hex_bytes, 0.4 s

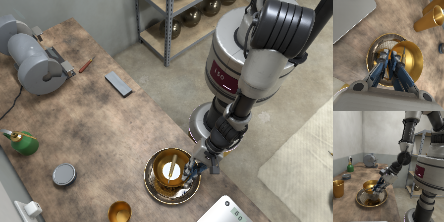R 108 887 238, -43 84 -34, -89 -31 35, 9. Camera 974, 3 87 49, 100 -3 0

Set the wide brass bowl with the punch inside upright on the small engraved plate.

77975E9288298197BFFFF
